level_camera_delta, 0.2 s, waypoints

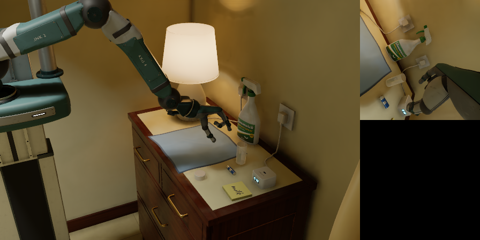R 142 666 1143, 46 87 -19, 80 -31 52, 37, tips 15 11 124, 15 83 125, 7 44 74. Camera 828, 0 47 88, 100 1 0

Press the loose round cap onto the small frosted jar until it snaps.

R485495491512511510499t500500500i500501500m500500500
